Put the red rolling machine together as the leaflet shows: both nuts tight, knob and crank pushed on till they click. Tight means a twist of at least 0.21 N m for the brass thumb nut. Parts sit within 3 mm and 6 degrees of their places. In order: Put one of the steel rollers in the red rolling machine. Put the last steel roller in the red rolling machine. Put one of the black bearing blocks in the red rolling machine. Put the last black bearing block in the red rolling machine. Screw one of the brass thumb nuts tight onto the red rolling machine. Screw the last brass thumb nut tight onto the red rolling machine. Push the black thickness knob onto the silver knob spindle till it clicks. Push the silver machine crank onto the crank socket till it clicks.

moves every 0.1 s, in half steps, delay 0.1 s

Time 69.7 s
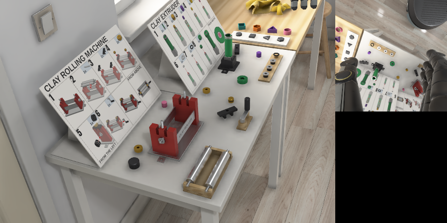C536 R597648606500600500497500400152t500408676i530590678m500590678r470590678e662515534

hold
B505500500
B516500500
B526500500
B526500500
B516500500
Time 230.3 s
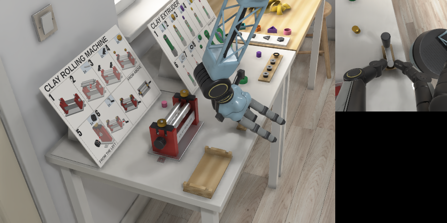C536 R542718533536583542577500436013t500480676i530625657m500516678r470625657e562558476

Rt500517492i500493506m500472485r500493506
Rt500519492i500493506m500471485r500492506
Rt500519492i500494504m500470485r500492506
Ri500495504r500492506
Ri500497502r500492505
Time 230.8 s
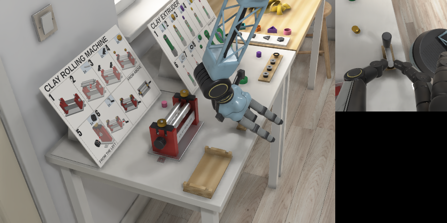C536 R542718533536583542576500436010t500482675i530610669m500514677r470615665e561558476

Rr500492505
Ri500499500r500492505
Ri500498501r500492505
R500494500i500496502r500492505
R500488500i500494503r500492504
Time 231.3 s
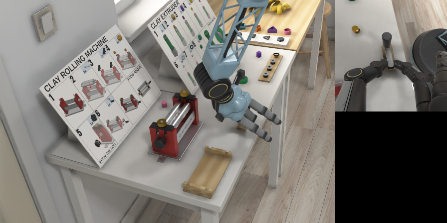C536 R542718533536583542576500436009t500482675i530607670m500514678r470604672e562558476

R500480500
R500476498i500494503m500470484
R500472498i500494503r500498501
R498470500
R500478500i500496502
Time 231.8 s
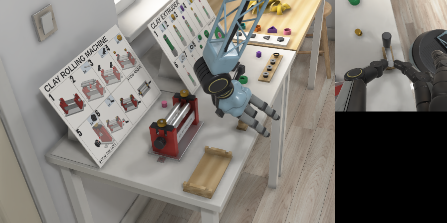C536 R542713533535584542577500436009t500482675i530598675m500514678r470595676e565552476

hold
R500500500
hold
R500494500
R500470500
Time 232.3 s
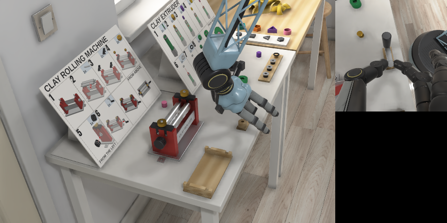C536 R542711533536584542577500436009t500482675i530596676m500514678r470595676e566552476

R500440502
R497402504
R494382507500506502500e566426507
R492388511495530505500e556440528
R491410514488558508500e539462551
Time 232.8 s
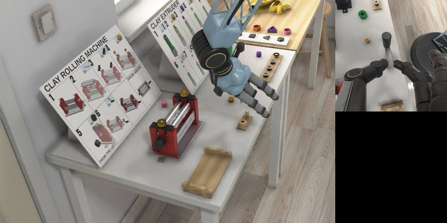C536 R541689534535584540574501433009t500482675i530596676m500514678r470595676e579536479

R490436518485582513500e524480564
R492454517486594518500e519488565
R493462515487598522500e525486558
R493466515491598525500
R495468515495598525500
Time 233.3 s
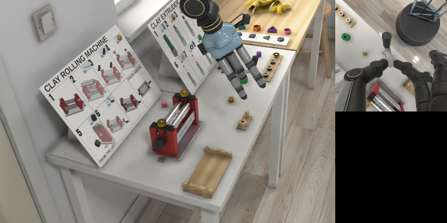C536 R538675537537593501507498400009t500482675i530595676m500514678r470595676e586531493

R493468515499598524500
R490470516505598526500
R488472518509598524500e545466491
R486476520512598523500e540470476
R481482521514598519500
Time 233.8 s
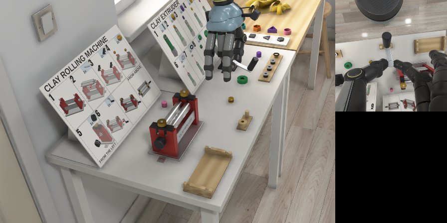C536 R535667541507599485428495431009t500482675i530595676m500514678r470595676e598522493

R481490521518594514500
R480496518520588510500
R480502516521582508500
R480506516522576504500e470516426
R481508514520574502500e452530415
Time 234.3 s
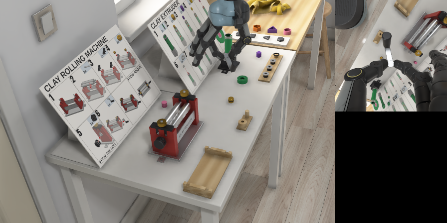C536 R530665546491600502400491496009t500482675i530595676m500514678r470595676e599521484

R477512512521574498500e440546406
R479514514521576496500e430562404
R478514516520574492500e422578404
R481514514518570491500e420590414
R481514512517566489500
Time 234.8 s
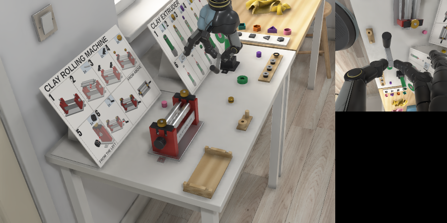C536 R526668550502598522420489558009t500482675i530595676m500514678r470595676e584533462

R481516512515566487500
R481516514513566486500
R480518516511566486500
R482516519510570484500
R481518521508576481500
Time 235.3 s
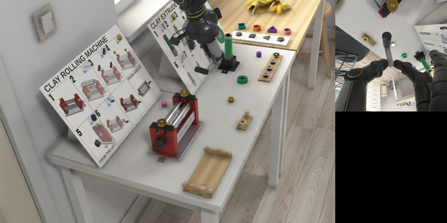C536 R521672554528593524466486593009t500482675i530595676m500514678r470595676e564559451

R479522522504580478500e429614575
R481524523501584478500e438608604
R483524525498586479500e451596627
R484522527494586480500e468582645
R487522526490582482500e481574649
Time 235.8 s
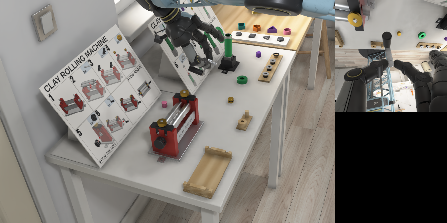C536 R516677559554584497535481592009t500482675i530595676m500514678r470595676e547587472

R487524526487582483500
R489524524484582487500
R493522525482582488500e522526639
R493522523479580492500e536498632
R494522521481580494500e536488612
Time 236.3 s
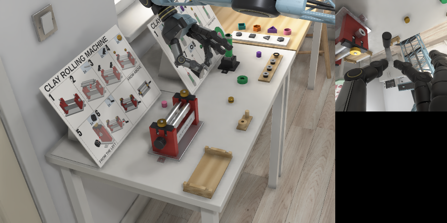C536 R513683564547573450585478547009t500482675i530595676m500514678r470595676e547602507

R494524519478588498500e533484586
R494530519476594499500
R496544522477594503500e540458572
R496560522478586506500e556444583
R494582509487558505500e546474575
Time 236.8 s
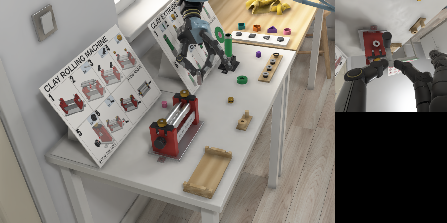C536 R510692568490557418593475471009t500482675i530595676m500514678r470595676e559595535

R492604498e519528549
R486590481502506502500
R483552472
R491516476
R496504489
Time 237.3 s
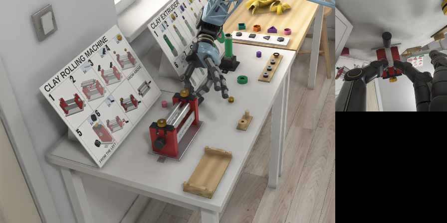C536 R507711566474552419587475457009t500482675i530595676m500514678r470595676e561601540

hold
hold
hold
hold
R494494489499498504500
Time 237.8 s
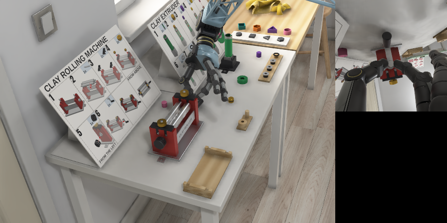C536 R506712564474553419587476456009t500482675i530595676m500514678r470595676e560600539

R488492477501498506500
R487492475501498506500
R490496480
R491500482
R490500478
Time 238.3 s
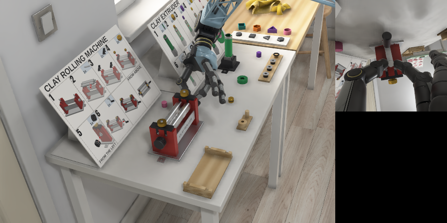C536 R504711560473552419588479457009t500482675i530595676m500514677r470595676e560598537

R488500471
R484500468
R485500466
R486498469
hold
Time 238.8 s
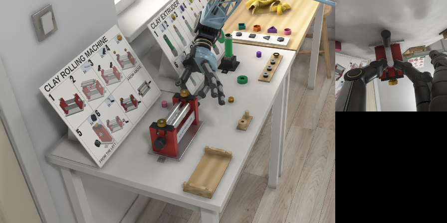C536 R503711559473553420588479456009t500481675i530595676m500513676r470595676e559597536

R490498480
R490498482
R494498489
R498498498e498506500
R503500507e500508502
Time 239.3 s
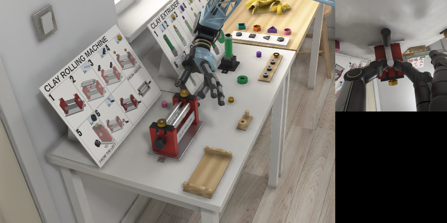C536 R503711558473553419588479457009t500481675i530595676m500513676r470595676e559597536

R507500514e501508504
R510500518e505506513
R512500523e507506516
R507500516500502500500
hold
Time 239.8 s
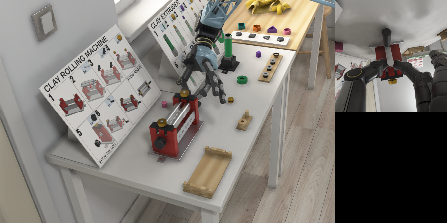C536 R505711562473552419588479457009t500481675i530595676m500513676r470595676e560599538

hold
hold
R494498489510496492500
R490496480520492484500
R487494475520492484500
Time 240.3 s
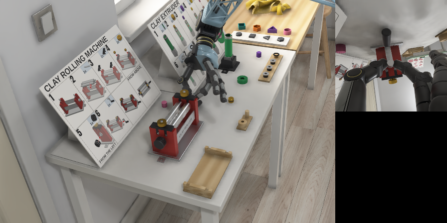C536 R505711562474554420587478457009t500481675i530595676m500513676r470595676e559598537

R488498481513496488500
R491500486
R493500486
R498498491
R499498496
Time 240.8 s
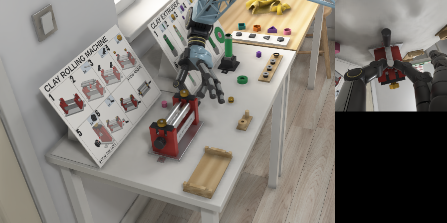C536 R502711557482564425587475457009t500481675i530595676m500513676r470595676e556594528

hold
hold
R496498491
R493498484
R491498482
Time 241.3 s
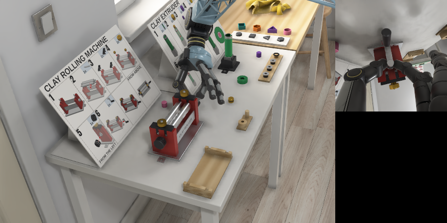C536 R502711557482564425587475458009t500481675i530595676m500513676r470595676e556594527

R490498482
R490498482
hold
R490498480500498502500
hold
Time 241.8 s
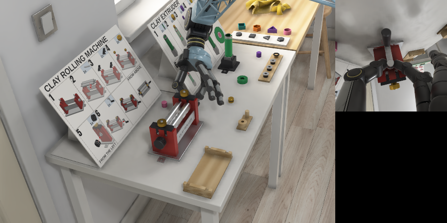C536 R502711556482564426587475457009t500481675i530595676m500513676r470595676e556594527

hold
R496500491
R500498498
R500498500
R502498502
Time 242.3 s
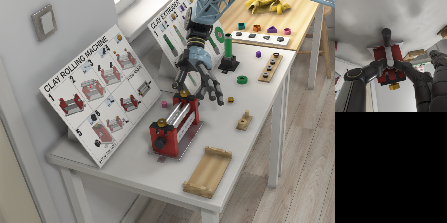C536 R502711556482564425587475458009t500481675i530595676m500513676r470595676e556594527

R500498500500500500500
R500500500
R502498502
hold
hold
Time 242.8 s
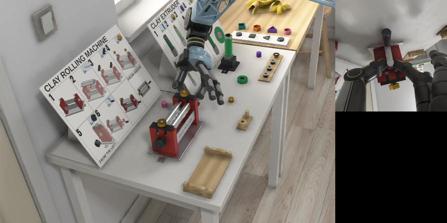C536 R502711556482564425587475458009t500481675i530595676m500513676r470595676e556594527

R500500500
R501500504
R506498509e499506504
R509498516e500508508
R509500518e500510508
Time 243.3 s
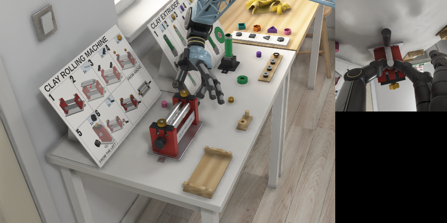C536 R503711558482564425587475458009t500481675i530595676m500513676r470595676e556595528

R507500514e502504509
hold
hold
hold
R495500495502498500500
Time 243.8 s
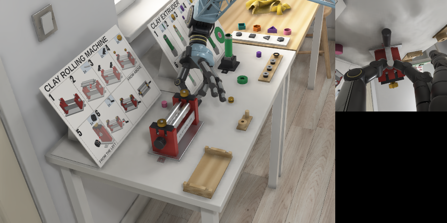C536 R504711560482564425587475458009t500481675i530595676m500513676r470595676e556595529

R492498488504498501500
R493498484
R495500487
R498500491
hold
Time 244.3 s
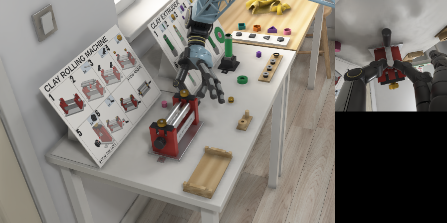C536 R502711558482565426588476458009t500481675i530595676m500513676r470595676e555594527

hold
hold
R495500493
R493500484
R490500482
